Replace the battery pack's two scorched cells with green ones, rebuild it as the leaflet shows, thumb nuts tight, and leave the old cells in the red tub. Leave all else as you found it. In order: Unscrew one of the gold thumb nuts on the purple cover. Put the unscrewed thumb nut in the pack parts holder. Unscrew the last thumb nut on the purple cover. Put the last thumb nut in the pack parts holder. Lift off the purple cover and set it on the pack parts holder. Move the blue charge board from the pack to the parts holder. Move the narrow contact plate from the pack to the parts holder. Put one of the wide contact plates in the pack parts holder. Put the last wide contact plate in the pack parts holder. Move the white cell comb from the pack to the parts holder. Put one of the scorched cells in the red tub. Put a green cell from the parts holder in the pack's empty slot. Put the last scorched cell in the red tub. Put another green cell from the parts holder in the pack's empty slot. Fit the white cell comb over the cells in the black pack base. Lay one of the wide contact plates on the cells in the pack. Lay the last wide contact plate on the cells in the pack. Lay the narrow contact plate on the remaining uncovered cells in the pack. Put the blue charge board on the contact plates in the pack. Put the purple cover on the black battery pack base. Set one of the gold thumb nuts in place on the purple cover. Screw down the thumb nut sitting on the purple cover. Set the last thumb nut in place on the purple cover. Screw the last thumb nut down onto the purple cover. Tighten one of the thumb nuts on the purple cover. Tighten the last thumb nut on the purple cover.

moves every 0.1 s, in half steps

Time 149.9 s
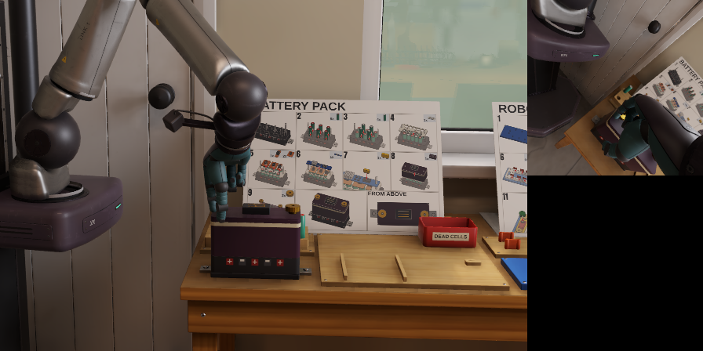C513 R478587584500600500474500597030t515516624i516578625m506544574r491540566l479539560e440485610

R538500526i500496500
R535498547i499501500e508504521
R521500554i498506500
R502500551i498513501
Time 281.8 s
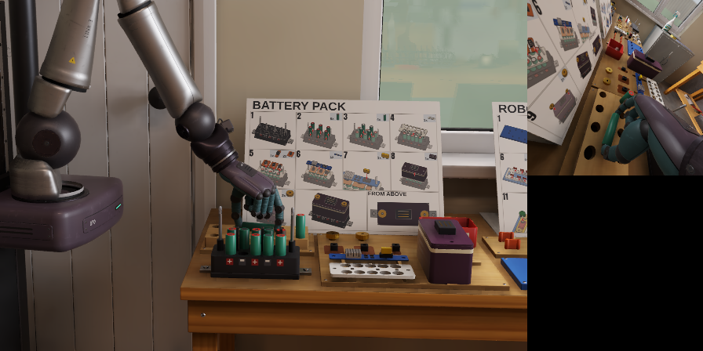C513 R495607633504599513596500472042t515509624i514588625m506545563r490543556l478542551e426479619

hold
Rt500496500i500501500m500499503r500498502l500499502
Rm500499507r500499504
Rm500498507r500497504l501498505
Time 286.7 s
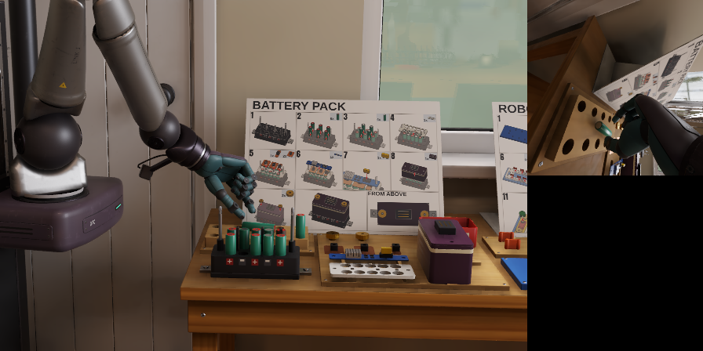C513 R489601635559576474542499591017t515524624i515569626m506543575r490540566l478539560e427488577

R496502495489462483500e509616338
R497500497493476488500
hold
hold
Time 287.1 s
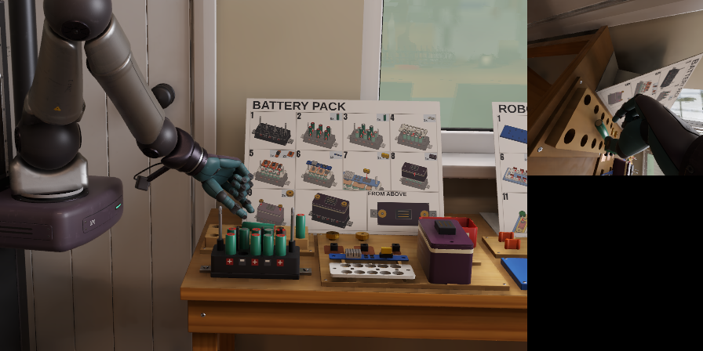C513 R489601635568571480529500596017t515524624i515569626m506543575r490540566l478539560e428502556

hold
hold
R500516500500498500500e519536476
R501532502e536572454
R501542502e546598440
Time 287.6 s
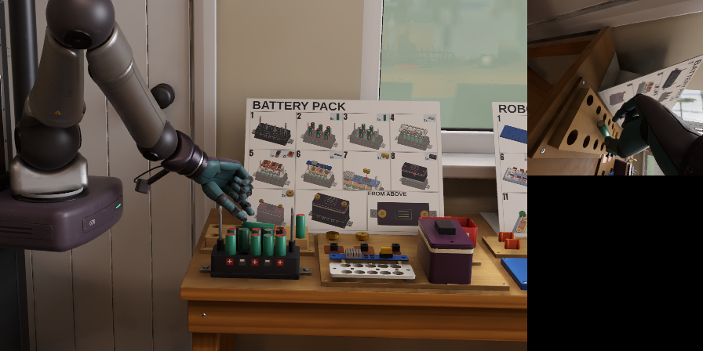C513 R489603635568571480528500596017t515524624i515569626m506543575r490540566l478539560e431508553

R501538502500498500500e536594448
R498526501e521566464
R498512501e509534484
Re502510495
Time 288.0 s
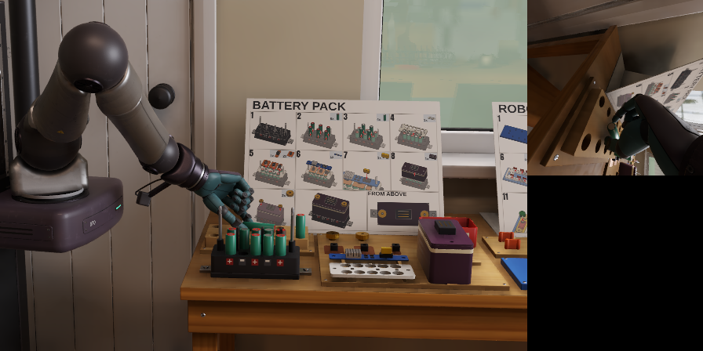C513 R489608635568571481527500596017t515524624i515569626m506543575r490540566l478539560e435520546

hold
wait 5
Rt500505500i500494500
hold
Rt500505500i500493500
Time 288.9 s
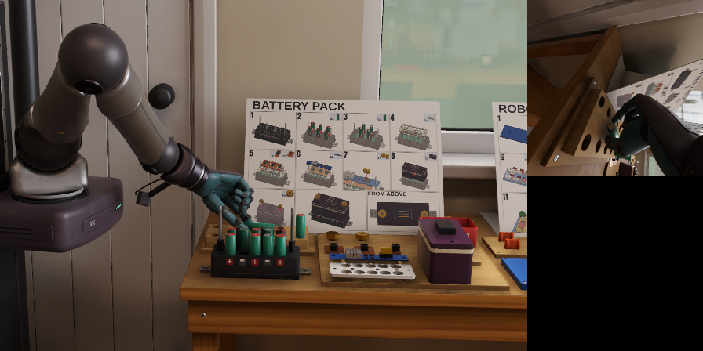C513 R489608635568571481527500596012t515528624i515565626m506543575r490540566l478539560e435521546

Rt500504500i501493500
Rt500504500i501493500
Rt500504500i501492499
R498500501t500502499
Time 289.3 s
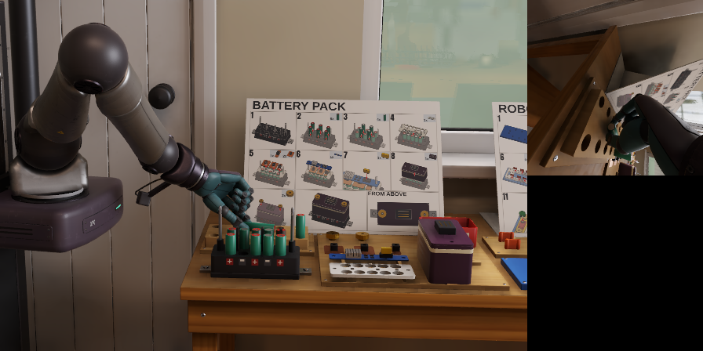C513 R489608635568571481527500596006t515531625i515561627m506543575r490540566l478539560e435521546

Rt501509497i502488496m500500498r500500498l501500498
Rt502516495i503483494m500500497r500500497l501500497
Rt502518494i503482492m500500497r500500497
Rt502518494i503482493m500500497r500500497l501500497
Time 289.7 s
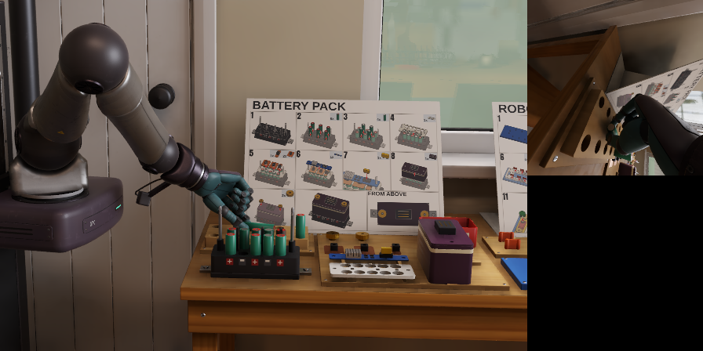C513 R489608636568571481527500596005t515531624i516558626m506543572r490540564l479539557e436521546

Rt502516495i503484494m500500497r500500497
Rt501509498i502489497m500500497r500500497l501500498
Rt501512497i502488496m500500497r500500497l500500498
R500500500t501514496i502486495m500500497l500500498
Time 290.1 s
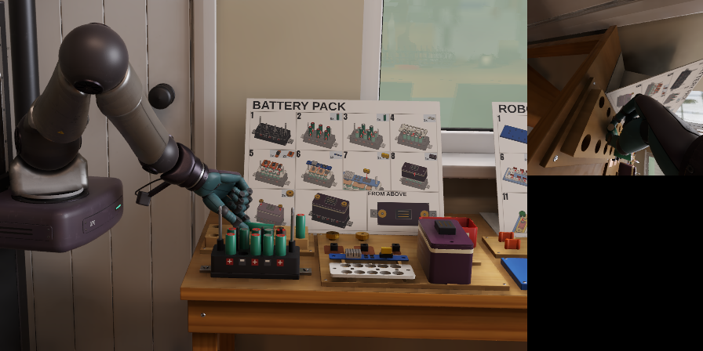C513 R489608635568571481527500596005t515531624i516559626m506544568r490540560l479539554e436521546

Rt502516495i503484494m500500497r500501497l500500498
Rt501514496i502486495m500500497l500501498
Rt502516495i503485494m500500497
R500488500t502519494i503482493r500501499l500501499
R500468500t502517495i503484494m500501498l500501499e472478500
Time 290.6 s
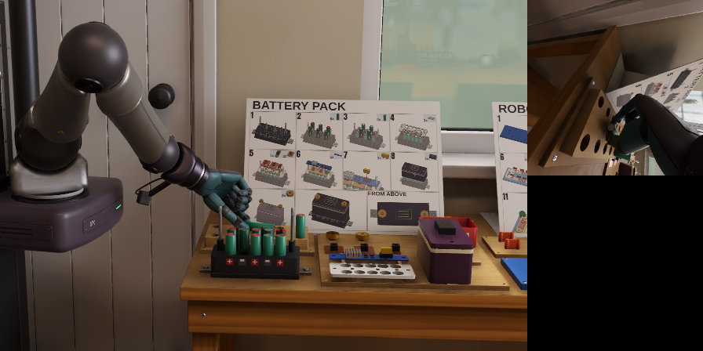C513 R490608636568571481527500596005t515531624i516558626m506544564r490541557l479540552e435520546

R496450501t501515495i502486495r499501499e457468499
R493442505503500501500t501510497i501491497r499501499l500501499e450468498
R493448505508506505500t501509498i501492498r499501499l500501500e454470498
R497464503518512514500r500501500e461480498
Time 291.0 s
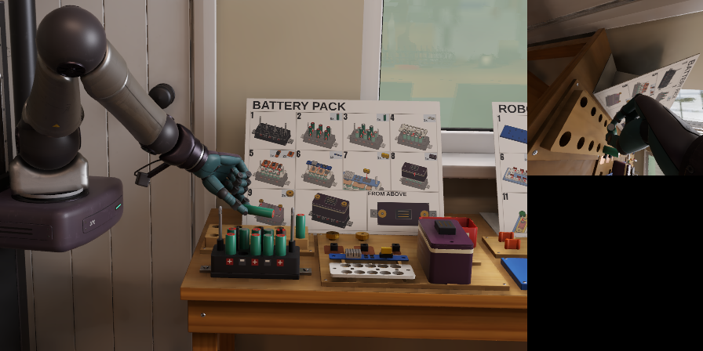C513 R489599636566573481529498596006t515531624i516559626m506545563r490542556l478542551e428515546

R499476503525518521500
R501484502529520525500
R501486502531522525500
R501486502531522525500
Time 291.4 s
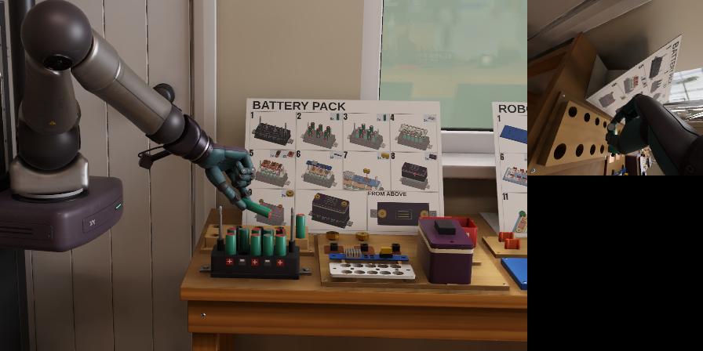C513 R489596637553584487542487590006t515531624i516559626m506545563r490543557l478542551e423512546

R501486502530522523500
R498488501528522524500
R498488501528520524500
R498488501529522525500
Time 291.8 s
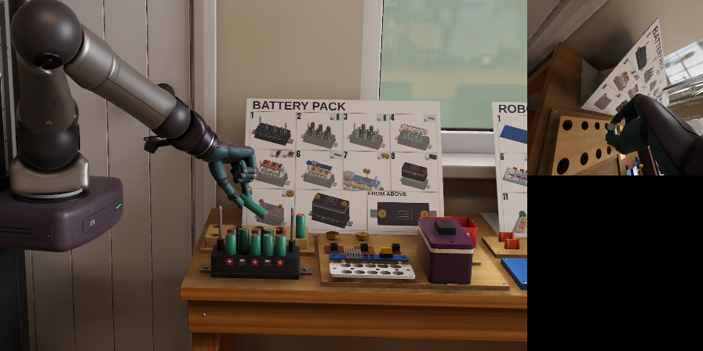C513 R488595637539592497555479581006t515531624i516559626m506545563r490543557l478542551e419512545

R501488502529520525500
R501488502530522523500
R501488502530522523500
R498490501530522523500e482490503
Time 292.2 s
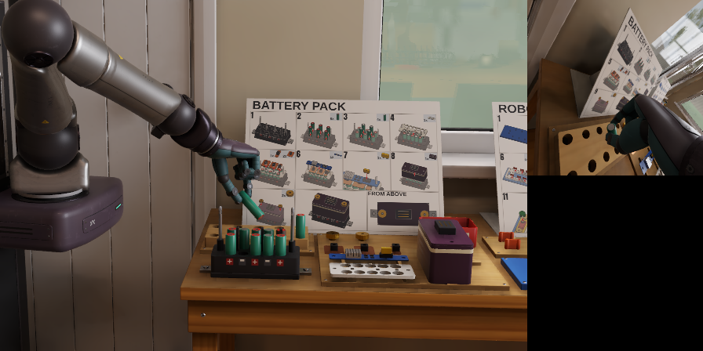C513 R488593638526596510568475569006t515531624i516559626m506545563r490543557l478542551e416511545

R498488501528520524500e480482510
R498490501529520525500e483482511
R498490501529522525500e485488506
R497490499529522525500
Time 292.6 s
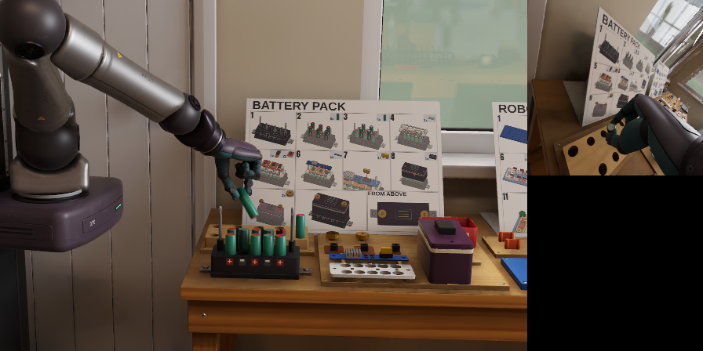C513 R487591639513596524580475555006t515531624i516559626m506545563r490543557l478542551e413508546

R496490500528522524500
R498490501528522524500
R498492501528522524500
R498492501531520525500e493528477
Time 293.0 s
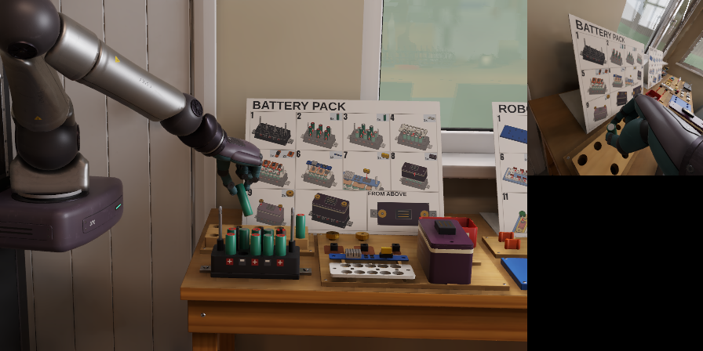C513 R487590639504592539589480540006t515531624i516559626m506545563r490543557l478542551e411508546

R496494500531520525500e492528478
R496494500530520523500e492530478
R496496500528522524500
R496496500528522524500
